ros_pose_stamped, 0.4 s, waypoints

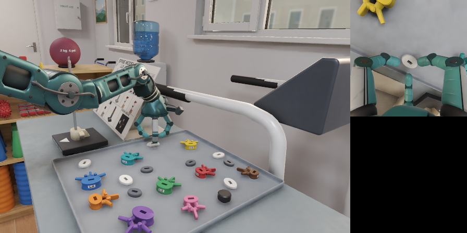R 668 235 887, 0 0 -100, -100 -4 0, 42, tips 0 -29 136, 25 14 136, -25 15 137. Base. Camera 272 -439 1231, 55 77 -31, 82 -57 4
pose: {position: {x: 0.6677, y: 0.2345, z: 0.8872}, orientation: {x: -0.721, y: 0.693, z: -0.002, w: 0.001}}
gripper: {position: 0.0415}
thumb: {thumb_x: 0.0000, thumb_y: -0.0292, thumb_z: 0.1364}
index: {index_x: 0.0250, index_y: 0.0144, index_z: 0.1364}
middle: {middle_x: -0.0252, middle_y: 0.0146, middle_z: 0.1365}
base: {forward: 0.0000, left: 0.0000, turn_left: 0.000}

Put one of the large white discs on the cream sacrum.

pose: {position: {x: 0.6683, y: 0.2346, z: 0.8709}, orientation: {x: -0.721, y: 0.693, z: -0.002, w: 0.001}}
gripper: {position: 0.0412}
thumb: {thumb_x: 0.0000, thumb_y: -0.0289, thumb_z: 0.1362}
index: {index_x: 0.0240, index_y: 0.0144, index_z: 0.1359}
middle: {middle_x: -0.0251, middle_y: 0.0145, middle_z: 0.1366}
